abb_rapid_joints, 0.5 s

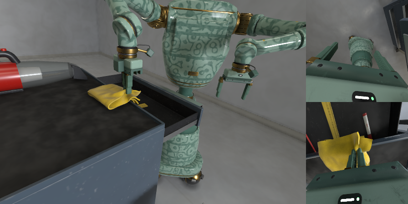R joints -60 143 39 84 137 -70 94, 531 -308 1006, -1 0 -100, 70 71 0, 5. L joints 93 40 -108 123 104 -89 111, 360 149 954, 0 0 -100, 0 -100 0, 110. Torso joints 381. Camera 1074 -196 1241, -89 -2 -45, -6 100 8
T_ROB_R: MoveAbsJ [-60.0,143.3,38.6,83.6,137.1,-69.9,93.7], vmax, fine, tool0;
T_ROB_R: g_MoveTo 5.2;
T_ROB_L: MoveAbsJ [93.2,40.4,-108.0,123.4,104.0,-88.9,111.0], vmax, fine, tool0;
T_ROB_L: g_MoveTo 110.0;
Set_torso [380.6];

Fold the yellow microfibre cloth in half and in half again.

T_ROB_R: MoveAbsJ [-61.5,145.9,39.8,79.2,139.6,-71.5,92.6], vmax, fine, tool0;
T_ROB_R: g_MoveTo 4.8;
